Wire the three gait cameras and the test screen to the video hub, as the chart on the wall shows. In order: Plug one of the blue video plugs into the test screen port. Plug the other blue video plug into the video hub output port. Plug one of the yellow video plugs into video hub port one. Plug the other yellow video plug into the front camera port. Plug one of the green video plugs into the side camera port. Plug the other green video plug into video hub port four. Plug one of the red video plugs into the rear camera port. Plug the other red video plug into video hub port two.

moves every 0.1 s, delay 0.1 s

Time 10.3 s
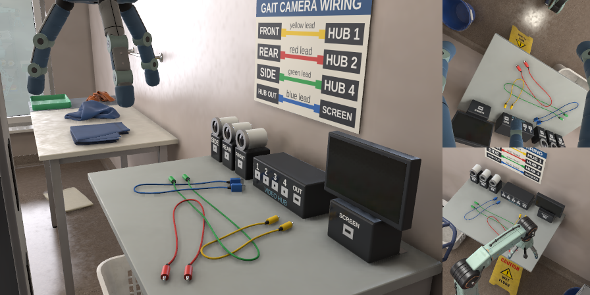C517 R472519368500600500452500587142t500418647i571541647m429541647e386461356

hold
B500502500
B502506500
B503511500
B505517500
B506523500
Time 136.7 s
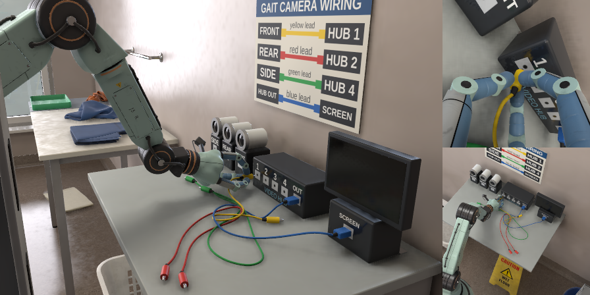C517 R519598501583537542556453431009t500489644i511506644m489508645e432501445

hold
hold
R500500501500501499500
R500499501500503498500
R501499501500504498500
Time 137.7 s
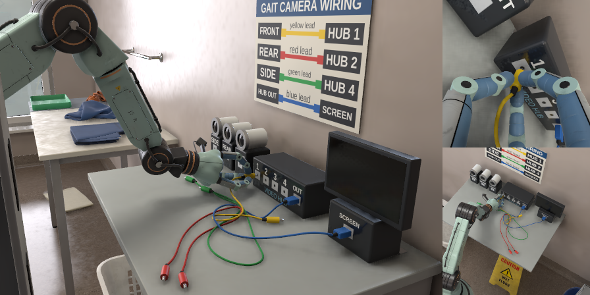C517 R520598502586534537550451429009t500489645i510506644m489508645e431503448

hold
hold
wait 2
R501500500
R502500501
R503500501t501509495i479491485
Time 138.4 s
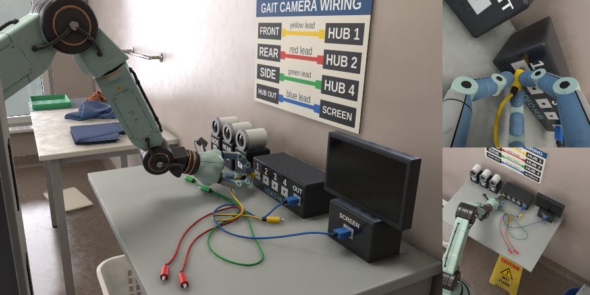C517 R520598502586534537550451429009t500489645i510506644m488508645e431503448

R503500501t501510495i478490484m519493489
R504500502t501512494i476489482m521491487
R504501502t501514492i473488479m524490484
R505501502t501515491i472487477m525489483
R506501502t501515492m525489484
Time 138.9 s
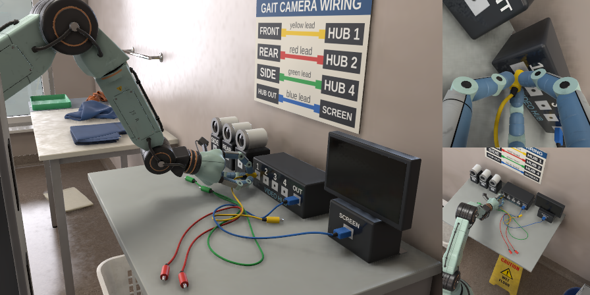C517 R521598503586534537550451429008t500489644i510506644m489508644e432504448

R506502502t501515492
R506502502
R506502502t501515492i473488479
R506502502
hold
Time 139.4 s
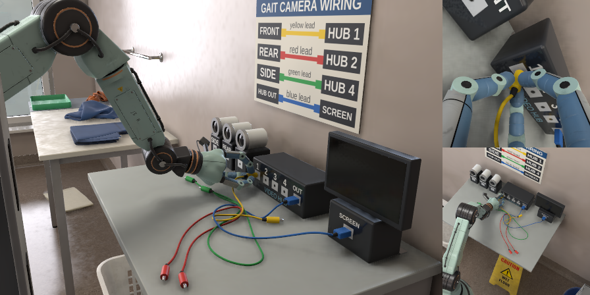C517 R522598503586534537550451429008t500489644i510506644m489507645e432504448

hold
hold
Rt501514492i472487478
R504502502
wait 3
R502502501
R501502500
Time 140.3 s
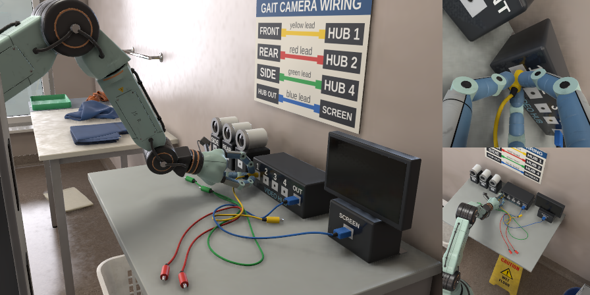C517 R522598503586534537550451429008t500489644i510506644m489507645e432504448

R499502499
R498501499t501514492i471487476m525490484
R498501499
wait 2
Rt501507496i484493489m513494493
Rt500499500i499500500m501500500
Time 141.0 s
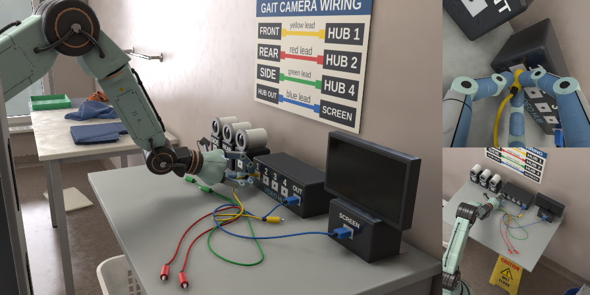C517 R522598503586534537550451429009t500489645i510506644m489508645e432504448

Rt500498500i502501500m498501500
R498500499t500496500i503502500m497502500
Rt500490500i507505500m492504500
Rt500489501i509506501m491504501
Rm494503501
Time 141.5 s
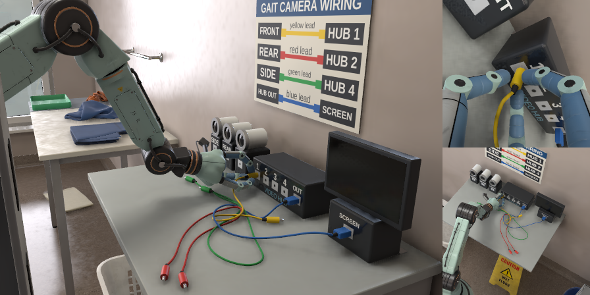C517 R521598502586534537550451429026t500479645i517510645m481512646e432504448

Rt500496501i504502501m497501501
Ri502501501
Rt500499501
R500499500
R499498500
R497494499
R495490497500500501500
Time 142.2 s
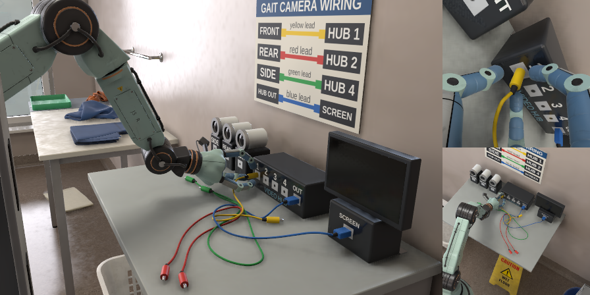C517 R521597502586534537550451429035t500474647i522513646m478513647e431503447

R495484496499500504500
R495479495497500507500
R495480494495500509500
R495488493495501510500
R497494491495503509500
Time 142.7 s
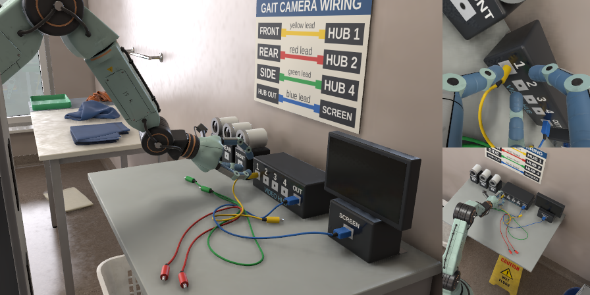C517 R518589500582545535555453431035t500474647i522513646m478513647e425492442

R498498488496504507500
R499499483497505506500
R501499479497506506500
R503499476497507506500
R504499474497507505500
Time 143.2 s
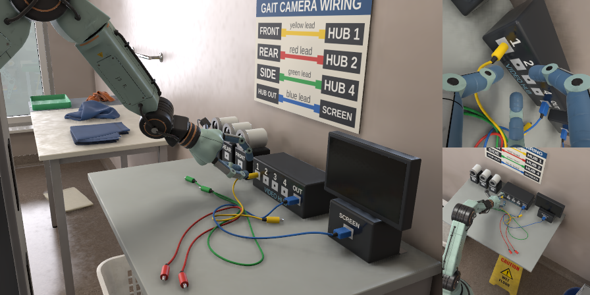C517 R518588491578557524555455429035t500474647i522513646m478513647e423488438

R504499472498508505500
R505499470498509505500
R505499469498509505500
R505500471498509505500
R505500472498509504500
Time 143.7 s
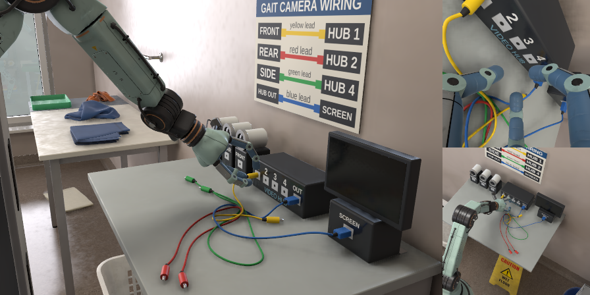C517 R520588475575565511548457423035t500474647i522513646m478513647e423485433

R505500473498509504500
R505499475498509505500
R504499479498508505500
R503499484498508504500
R503499488497507504500
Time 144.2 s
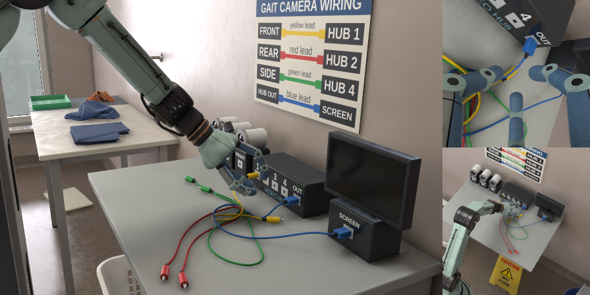C517 R523588461570571497539458418035t500474647i522513646m478513647e424485430

R502504492497506505500
R501511495498505506500
R500517496498504505500
R499519497498504504500
R500515499499503503500
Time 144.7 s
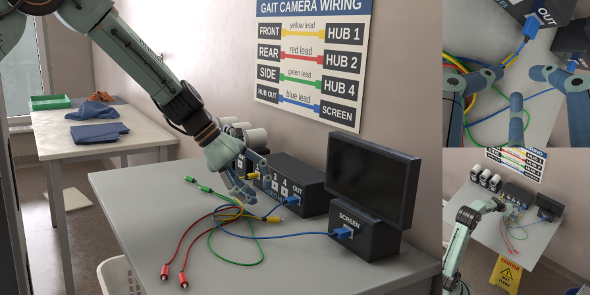C517 R523593457563577487534458416035t500474647i522513646m478513647e428489432

R500510500
R500505500
hold
hold
hold
R500501500
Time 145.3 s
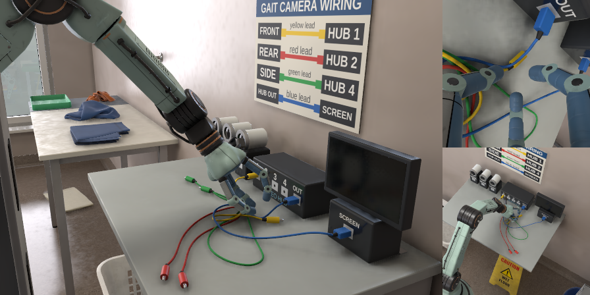C517 R523597457561578485534458416035t500474647i522513646m478513647e429490433

R500503500
R500506500
R500508500
R501509499
R500509498
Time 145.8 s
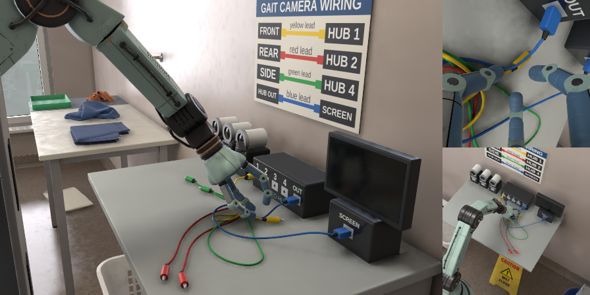C517 R523600457561578485534458416035t500474647i522513646m478513647e430492434

R500506497
R500503497
R501502494500498498500
R502501490500497497500
R502500488501496496500
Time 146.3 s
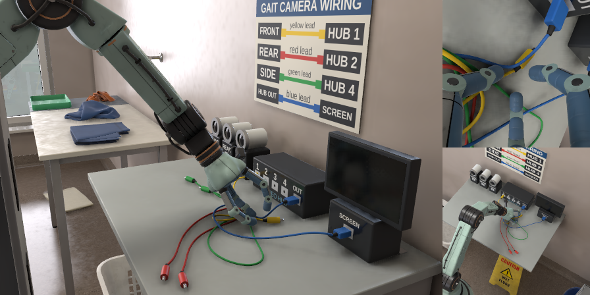C517 R524602454563576487535457417035t500474647i522513646m478513647e431492433

R502500488501495496500
R503500489501494496500
R503500490502494496500
R503501490502493496500
R503501490502492497500
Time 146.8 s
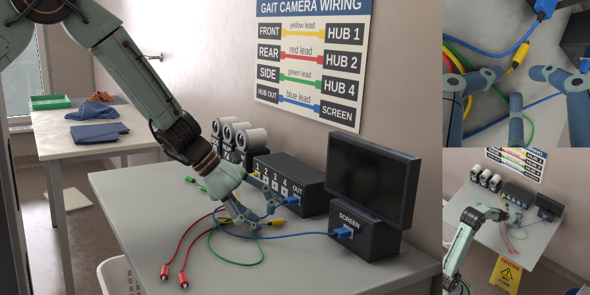C517 R526602448570572496540456420035t500474647i522513646m478513647e431490428

R502501491502491497500
R502500489502490496500
R503501490503489496500
R504501491503489496500
R503501492503490497500
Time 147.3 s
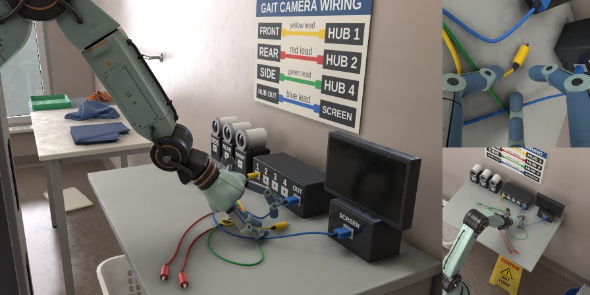C517 R527602444573567512552457426035t500474647i522513646m478513647e433489421

R502500494502491497500
R501501496501493498500
R500500498501496499500
R500500499
hold
